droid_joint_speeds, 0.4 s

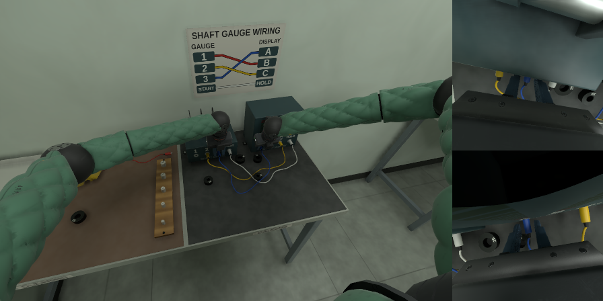R joints 91 54 -122 104 -126 47 -111, 809 -354 56, 42 0 -91, 0 -100 1, 28. L joints 70 12 -90 82 63 -81 72, 812 -139 55, 14 0 -99, 0 -100 0, 28. Torso joints 826. Base. Camera 147 -24 738, 69 -16 -70, -22 -98 0

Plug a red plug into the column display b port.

[0.13, 0.14, 0.03, 0.26, 0.05, 0.17, 0.04, 0.72, 0.09, 0.11, 0.04, 0.29, 0.06, -0.12, 0.14, 0.70, 0.000, 0.000, 0.000, 0.000]
